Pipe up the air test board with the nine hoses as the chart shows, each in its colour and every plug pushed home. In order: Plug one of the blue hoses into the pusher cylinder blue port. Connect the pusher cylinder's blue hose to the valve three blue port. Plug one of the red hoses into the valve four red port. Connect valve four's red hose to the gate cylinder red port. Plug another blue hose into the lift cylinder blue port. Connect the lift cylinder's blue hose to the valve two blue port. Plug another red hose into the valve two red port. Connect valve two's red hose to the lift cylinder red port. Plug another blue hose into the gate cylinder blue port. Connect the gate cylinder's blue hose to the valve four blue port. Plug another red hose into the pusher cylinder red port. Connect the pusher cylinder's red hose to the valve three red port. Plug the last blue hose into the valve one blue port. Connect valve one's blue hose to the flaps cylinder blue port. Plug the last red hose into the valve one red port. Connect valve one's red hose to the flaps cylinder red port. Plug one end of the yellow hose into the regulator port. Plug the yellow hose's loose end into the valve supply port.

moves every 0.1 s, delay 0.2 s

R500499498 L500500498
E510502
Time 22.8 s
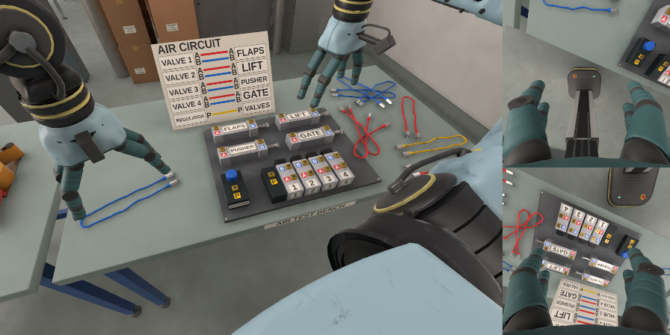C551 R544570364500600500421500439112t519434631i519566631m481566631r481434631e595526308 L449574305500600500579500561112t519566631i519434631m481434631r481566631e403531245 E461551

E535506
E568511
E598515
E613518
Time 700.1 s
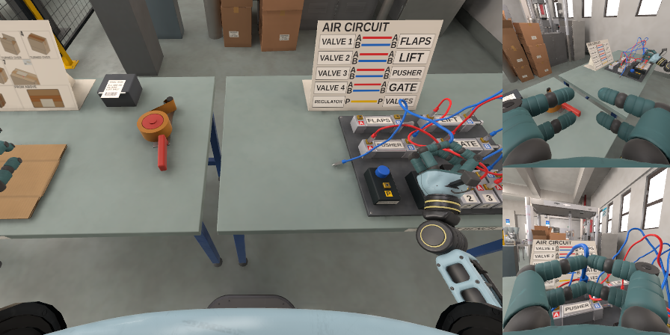C558 R609603335522472593597495476000t519494608i519508610m481506606r481495605e598599210 L401578315572521566567499426026t519521609i519479609m481479609r481521609e388505242 E500557

R453471518492482497500e514492513
R454473520489486497500
R454474522487488497500e451549514
R453475523487488497500e424564527
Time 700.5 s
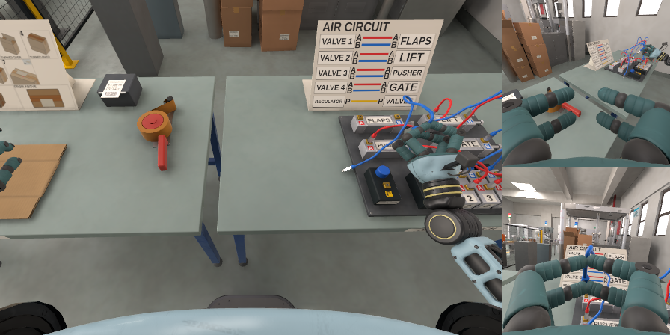C558 R593593340495475597600490503000t519494608i519508610m481505606r481495605e607592213 L401578315572521566567499426026t519521609i519479609m481479609r481521609e388505241 E500557

R453477525486488497500
R453479527485489497500
R454481529485490497500
R455482530485490497500
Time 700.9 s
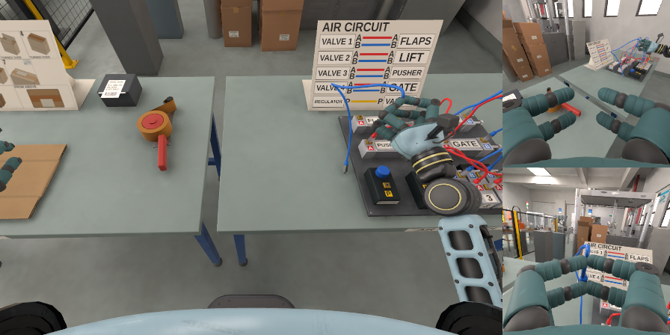C558 R577585349481490598598489518000t519494608i519508610m481506606r481495605e587610221 L401578315572521566567500426026t519521609i519479609m481479609r481521609e388505241 E500557

R455484530486490497500
R453486529486490497500
R451489528485490496500
R449493525484490495500
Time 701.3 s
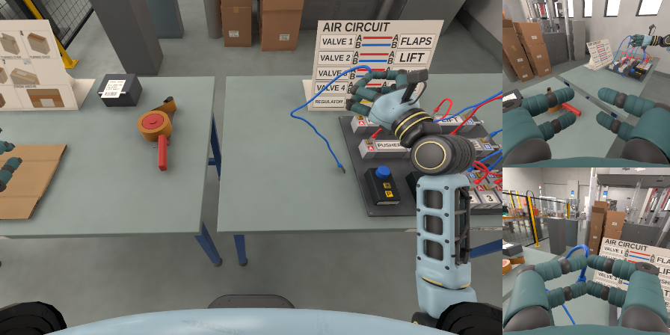C558 R560580360469507595594490531000t519494608i519508610m481506606r481495605e578615242 L401578315572521566567499426026t519521609i519479609m481479609r481521609e388505241 E500557

R449501521482491494500
R450510515481491492500
R455523508478492490500
R462534501477493489500
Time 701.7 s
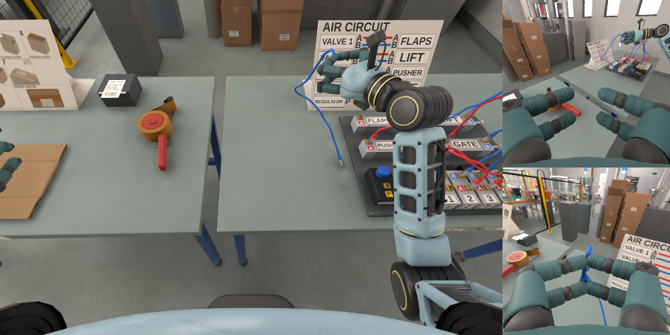C558 R543578369460526588590492543000t519494608i519508610m481506606r481495605e575611262 L401578315572521566567499426026t519521609i519479609m481479609r481521609e388505241 E500557

R471543494476495488500
R481548488476497487500
R489550483476499487500
R496551480476500487500
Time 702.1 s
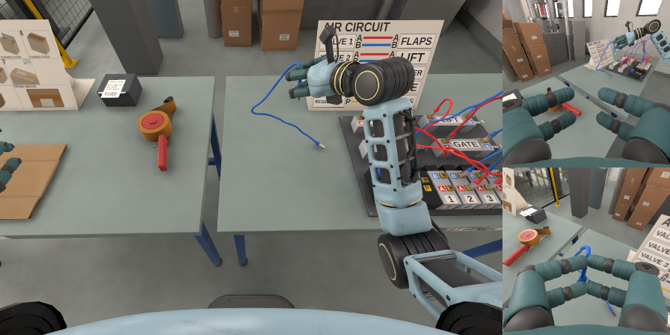C558 R529589371458553574585494552000t519494608i519508610m481506606r481495605e571607272 L401578315572521566567499426026t519521609i519479609m481479609r481521609e388505241 E500557

R500550477477500487500
R504550475477500487500
R507549473478501487500
R510548472478502488500r500508494
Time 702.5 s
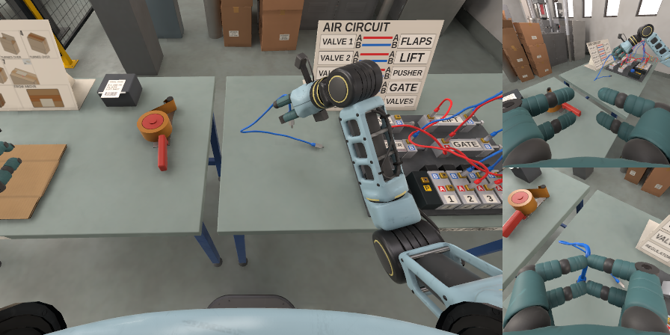C558 R526608365467577555584497554000t519494608i519508610m481505606r481495605e569606274 L401578315572521566567499426026t519521609i519479609m481479609r481521609e388505241 E500557

R512547471479502488500
R513546470479502488500
R514545469480503488500
R515543468482504489500
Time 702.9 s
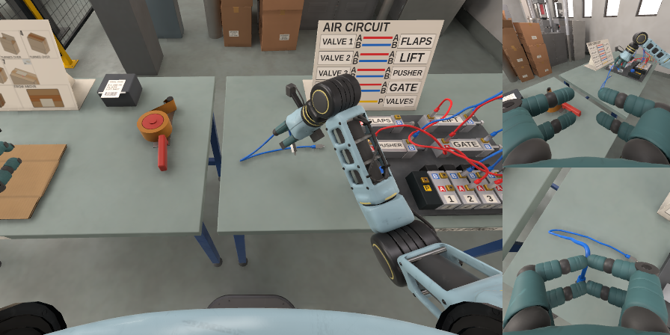C558 R528625355480592533584499554000t519494608i519508610m481506606r481495605e569606273 L401578315572521566567499426026t519521609i519479609m481479609r481521609e388505241 E500557

R516539470485503491500e505505491
R514532474490502494500e507505490
R510520484494501497500
R505509492
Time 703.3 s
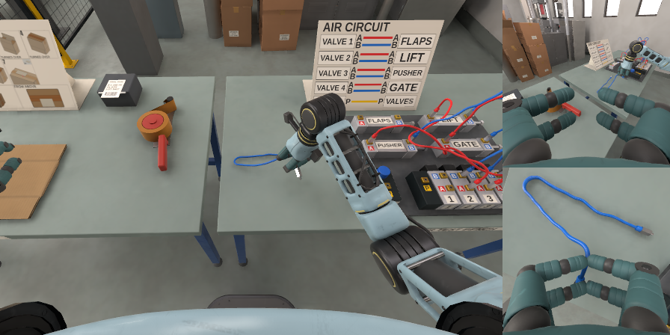C558 R533641344493599513586499551000t519494608i519508610m481506606r481495605e569608271 L401578315572521566567499426026t519521609i519479609m481479609r481521609e388505241 E500557

hold
hold
hold
hold
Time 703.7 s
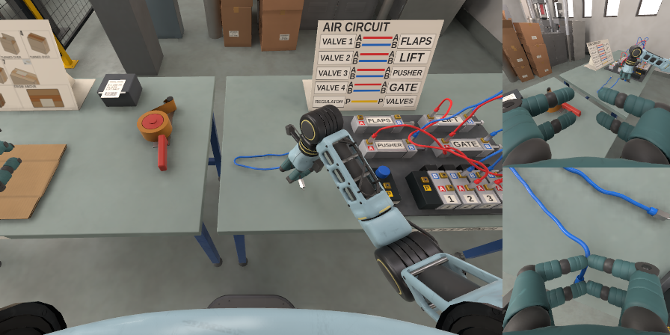C558 R535646340496600508587500550000t519494608i519508610m481506606r481495605e571609269 L401578315572521566567499426026t519521609i519479609m481479609r481521609e388505241 E500557

hold
R500510500500498500500
R499520501500497500500
R498527502500497500500
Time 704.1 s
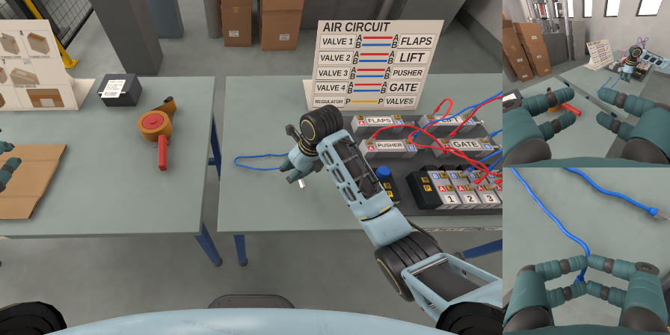C558 R535646340496600507587500550000t519494608i519508610m481506606r481495605e571609269 L401578315572521566567499426026t519521609i519479609m481479609r481521609e388505241 E500557

R497526502
R497521502
R496515502
R497509501
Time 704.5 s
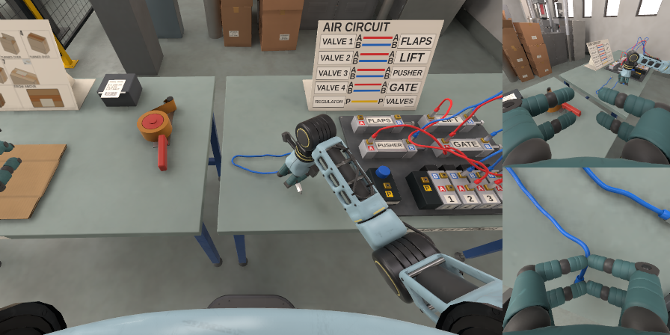C558 R534655341496600507585500553000t519495608i519508610m481506606r481495605e570609268 L401578315572521566567499426026t519521609i519479609m481479609r481521609e388505241 E500557

R499504500
hold
hold
hold
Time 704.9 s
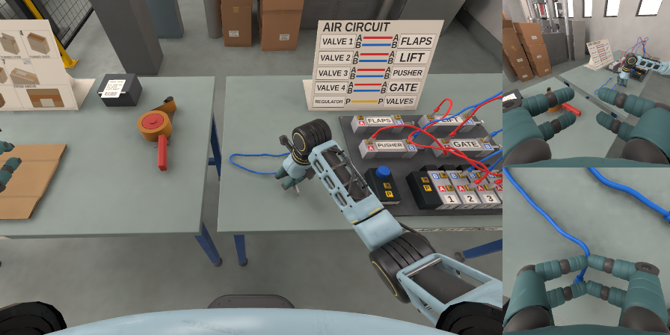C558 R533658342496600507585500553000t519495608i519508610m481506606r481495605e569609269 L401578315572521566567499426026t519521609i519479609m481479609r481521609e389505241 E500557

R500500500t500507495i500487489m500494495r500506496
R500500501501500501500t500498498i500497494m500502499r500497500
Rt500488501i500508498m500512503r500488503
Rt500485501i500513499m500515503r500485503
Rt500486502i500514501r500488503
R501499499t500494501i500508501
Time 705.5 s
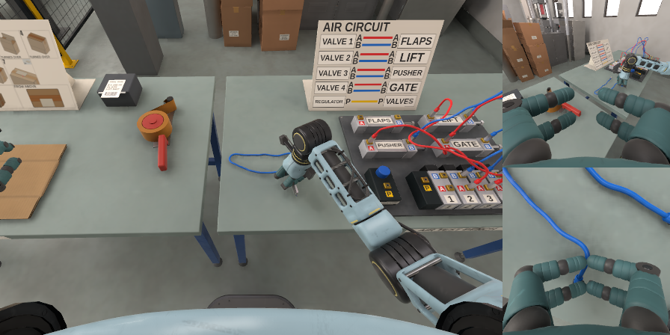C558 R533658342495600508585500553003t519491607i519510608m481509606r481491606e569609268 L401578315572521566567499426026t519521609i519479609m481479609r481521609e388505241 E500557

R501497499i500503500r500497501
R501496499
Ri500499500
hold
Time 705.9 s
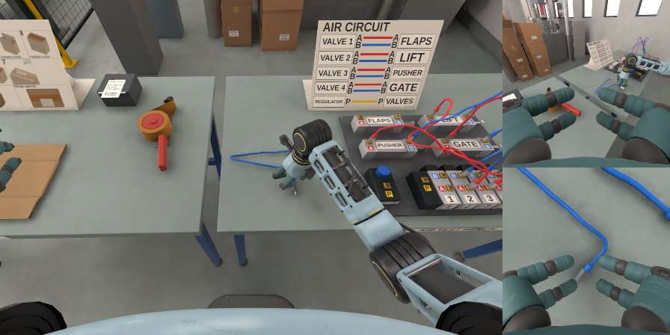C558 R533658342495600508585500553027t519478609i519522609m481521609r481480609e569609268 L401578315572521566567499426026t519521609i519479609m481479609r481521609e388505241 E500557

hold
R502500500500508500500
R503501502500516500500
R503502503500522500500
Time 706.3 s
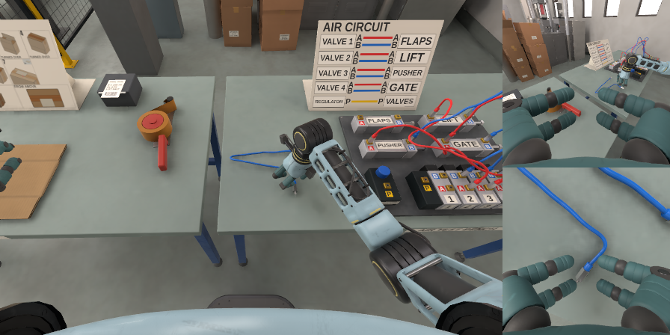C558 R533657342495600508585500553027t519478610i519521609m481521609r481479609e569609268 L401578315572521566567499426026t519521609i519479609m481479609r481521609e388505241 E500557

R504501503500524500500
R503501503500525500500
R504502503500525499500
R504502503500525499500
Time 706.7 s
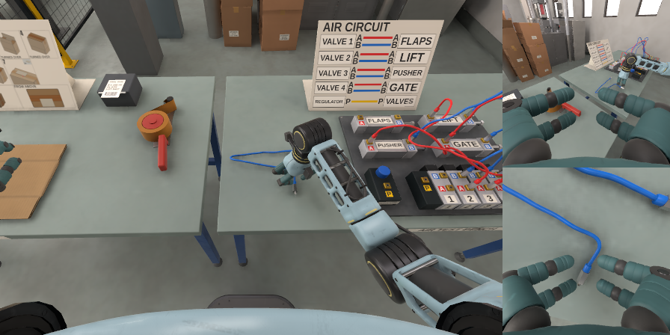C558 R534658343497600509594500533026t519478610i519521609m481521609r481479609e566610268 L401578315572521566567499426026t519521609i519479609m481479609r481521609e388505241 E500557

R504501503500523499500
R503501502500516500500
hold
hold
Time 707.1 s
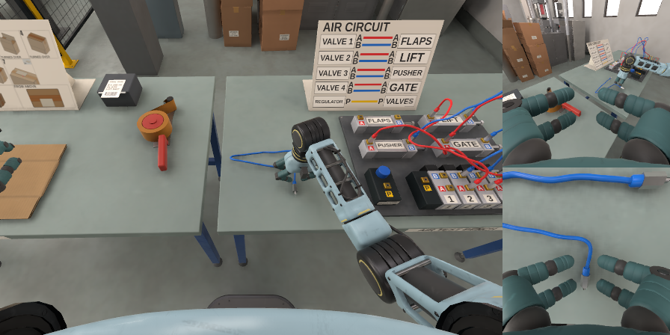C558 R535658345500600508600500504026t519478610i519521609m481521609r481479609e562610268 L401578315572521566567499426026t519521609i519479609m481479609r481521609e389505241 E500557

hold
hold
R501500500500502500500
R502501500500504500500
R502507501
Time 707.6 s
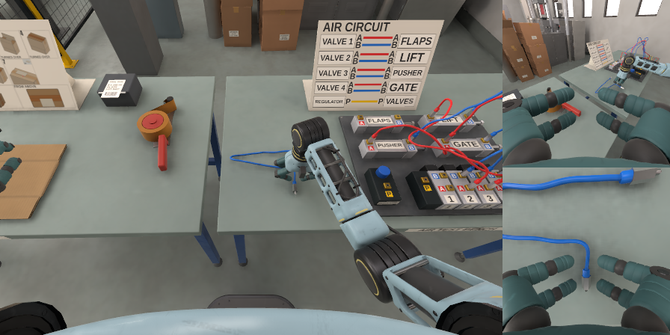C558 R536659345500600508600500497026t519478610i519521609m481521609r481479609e561610268 L401578315572521566567499426026t519521609i519479609m481479609r481521609e388505241 E500557

R501513501
R501515501
R501513500
R501509500501500500500
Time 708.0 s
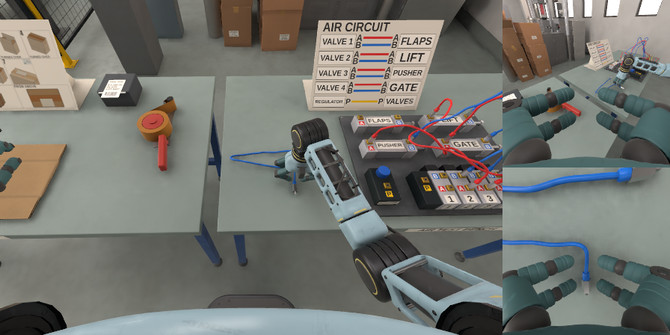C558 R536661346501600508600500493026t519478610i519521609m481521609r481479609e561610269 L401578315572521566567499426026t519521609i519479609m481479609r481521609e389505241 E500557

R501507499
R501506500e503499501
R501506499
hold
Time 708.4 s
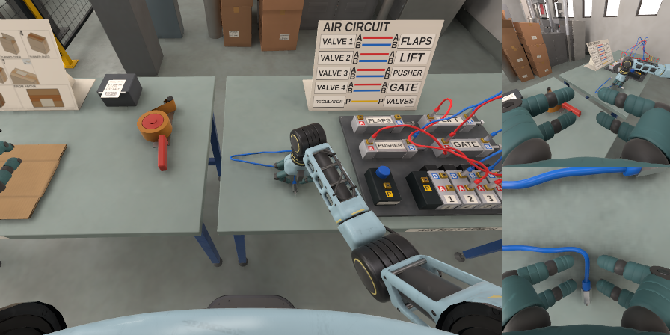C558 R536665346501600509600500493026t519478610i519521609m481521609r481479609e560610269 L401578315572521566567499426026t519521609i519479609m481479609r481521609e389505241 E500557

Rr500499501
Rm500500501
hold
hold
R501503499t500506499i500495500m500496501r500504501
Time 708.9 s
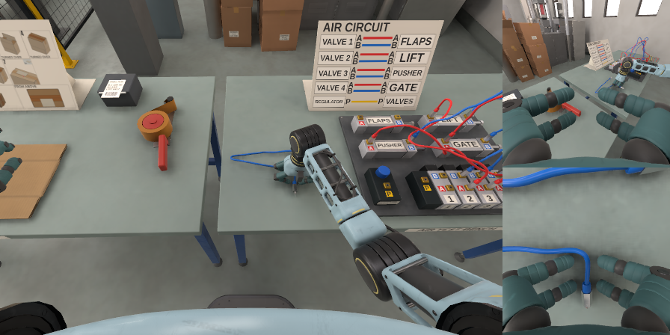C558 R536666346501600508600500493026t519478610i519521609m481521608r481480608e561610269 L401578315572521566567499426026t519521609i519479609m481479609r481521609e389505241 E500557

R501504499
Rt500505500i500495500m500496501
Rt500505500i500495500m500496501r500503501
Rt500505500i500495500r500503502
Rt500505500i500495500m500497502r500503502
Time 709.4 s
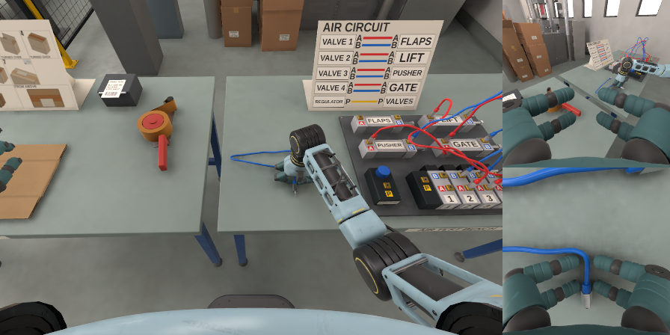C558 R536666346501600508600500493015t519485609i519516609m481516607r481484607e561610270 L401578315572521566567499426026t519521609i519479609m481479609r481521609e389505241 E500557

Rt500505500i500495500m500497502r500503502
Rt500505500i500495500m500497502r500503502
Rt500505500i500495500m500502502r500498502
Ri500499499
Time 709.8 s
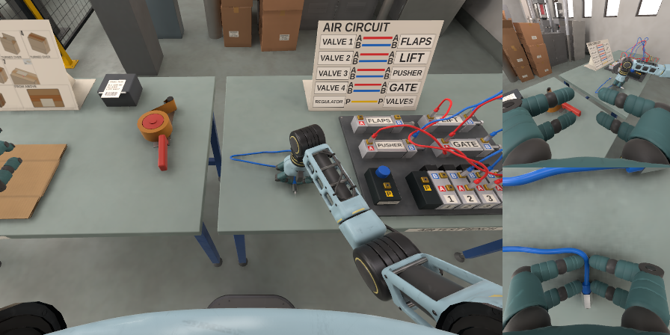C558 R536666346501600508600500493005t519490609i519511610m481512607r481488607e561610270 L401578315572521566567499426026t519521609i519479609m481479609r481521609e389505241 E500557

Rt500504496i500493495m500496498r500504498
Rt500507493i500488490m500490494r500510494
Rt500510491i500484487m500486491r500513491
Rt500510492r500512493
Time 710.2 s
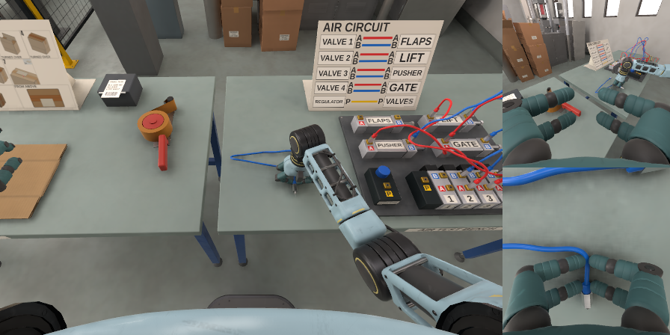C558 R536666346501600509600500493003t519492610i519511610m481512607r481488607e561610269 L401578315572521566567499426026t519521609i519479609m481479609r481521609e389505241 E500557

Rm500488493
Rm500489493
hold
hold
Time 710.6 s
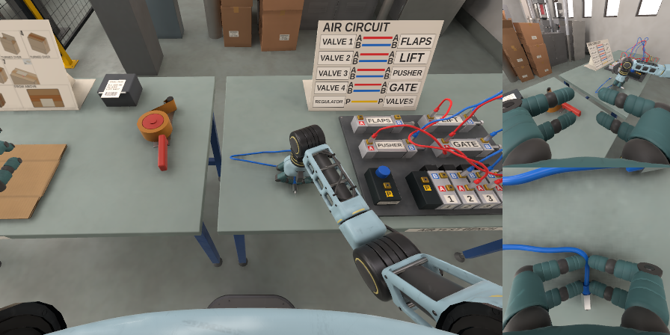C558 R536666346501600509600500493002t519492609i519510609m481510606r481489606e561610269 L401578315572521566567499426026t519521609i519479609m481479609r481521609e389505241 E500557

R501497499
R501491499
R501482499
R501477499
R501481498
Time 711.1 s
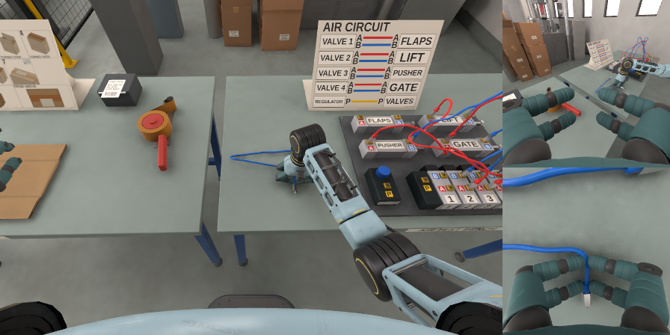C558 R536665346501600509600500493002t519492609i519510609m481511607r481490607e561610269 L401578315572521566567499426026t519521609i519479609m481479609r481521609e388505241 E500557

hold
Rm500488491
hold
hold
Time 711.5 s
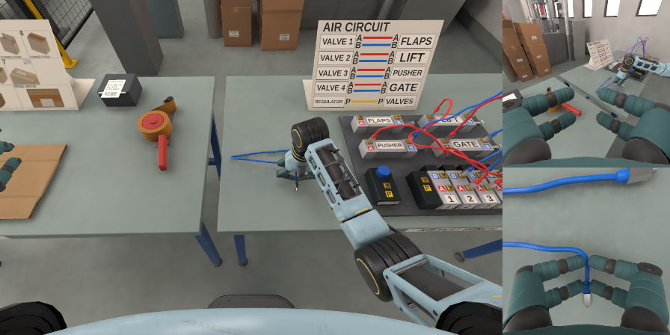C558 R536659346501600509600500493002t519492609i519510609m481511608r481490607e562610269 L401578315572521566567499426026t519521609i519479609m481479609r481521609e389505241 E500557

Rr500511491
R500499500e506498504
Re512496507
R501496500501500501500e517495507
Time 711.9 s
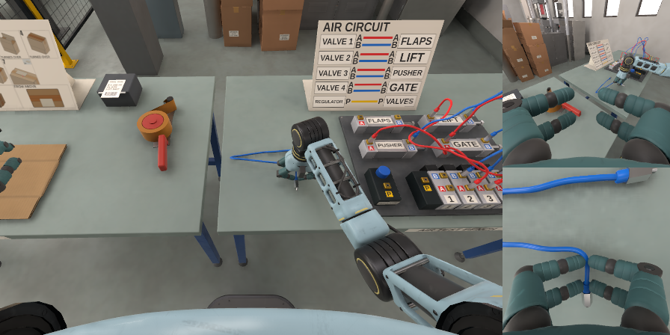C558 R536659346501600509600500493002t519492609i519510609m481511607r481490607e562610269 L401578315572521566567499426026t519521609i519479609m481479609r481521609e389505241 E500557

R503484500503499503500
R505469502507498505500
R506457503513496509500
R507450504519494512500
